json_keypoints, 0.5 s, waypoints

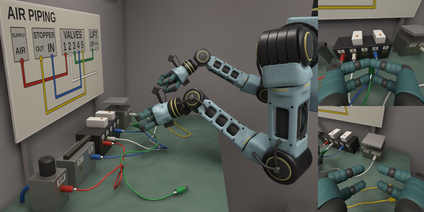R 624 11 153, 48 66 -57, 81 -59 0, 22, tips 19 -19 109, 19 19 109, -19 19 109, -19 -19 109. L 521 254 88, 84 36 -41, 40 -92 0, 0, tips 19 4 110, 19 -6 110, -19 -9 111, -19 10 110. Base. Camera -128 888 380, 63 -73 -25, -76 -65 0
{"right": {"points": [565.9, -68.1, 221.8, 607.0, 23.5, 152.9, 641.0, -1.2, 153.0], "thumb": [18.6, -19.0, 108.9], "index": [18.6, 19.2, 109.3], "middle": [-18.6, 19.5, 108.6], "ring": [-18.6, -18.6, 109.0]}, "left": {"points": [420.2, 209.8, 136.6, 524.7, 244.5, 87.8, 516.8, 262.8, 87.8], "thumb": [18.6, 3.6, 109.7], "index": [18.6, -6.2, 110.4], "middle": [-18.6, -8.9, 110.8], "ring": [-18.6, 10.2, 109.8]}, "base": [0.0, 0.0, 0.000]}

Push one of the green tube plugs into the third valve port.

{"right": {"points": [565.8, -67.8, 221.9, 607.0, 23.7, 152.9, 640.6, -0.8, 153.0], "thumb": [18.6, -19.1, 109.0], "index": [18.6, 19.2, 109.2], "middle": [-18.6, 19.5, 108.5], "ring": [-18.6, -19.2, 109.1]}, "left": {"points": [451.7, 224.0, 105.9, 550.1, 273.4, 57.0, 539.5, 290.4, 57.1], "thumb": [18.6, -5.7, 102.2], "index": [18.6, 8.4, 97.9], "middle": [-18.6, 5.5, 98.4], "ring": [-18.6, -3.9, 98.6]}, "base": [0.1, 0.1, 0.000]}
